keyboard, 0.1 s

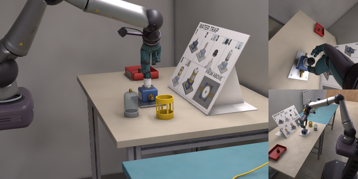R 34 381 1629, 1 100 0, -5 1 100, 42, tips 15 18 124, 24 76 125, 6 75 125, -10 40 66, -22 39 59. Base. Camera 494, -1 26 96, 100 3 0

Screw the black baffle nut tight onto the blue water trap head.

> q8 x1
